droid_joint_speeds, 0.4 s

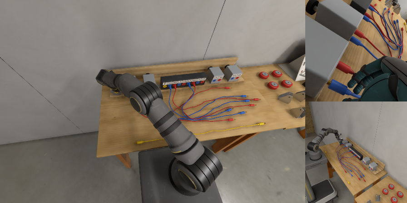R joints -31 61 7 57 -33 82 151, 529 217 904, 20 8 -98, -19 -97 -12, 17, tips 12 25 104, 20 54 105, 5 54 105. Torso joints 591. Base. Head -9 55. Camera 11 149 1552, 57 -9 -82, -15 -99 0

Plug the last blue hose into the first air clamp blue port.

[-0.05, -0.08, -0.08, 0.16, 0.09, -0.14, 0.53, 0.95, 0.000, 0.015, 0.000, 0.000, -0.014, 0.000, 0.002, -0.016, 0.000, 0.000, 0.000, 0.000, 0.000, 0.00, 0.00]
